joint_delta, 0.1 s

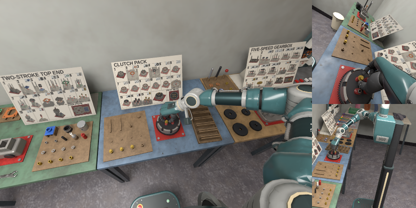R joints 75 58 -108 103 94 -28 -34, 467 -143 904, 0 -1 -100, 37 93 -1, 9, tips 15 30 124, 16 64 126, 6 43 73, -10 40 64, -21 39 59. Torso joints 815. Base. Head -11 53. Camera 126 -19 1528, 59 -11 -80, -19 -98 0

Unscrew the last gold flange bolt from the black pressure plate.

R519508464544276538815499t500500500i500500500m500500500r500500502l500500501 B500500500
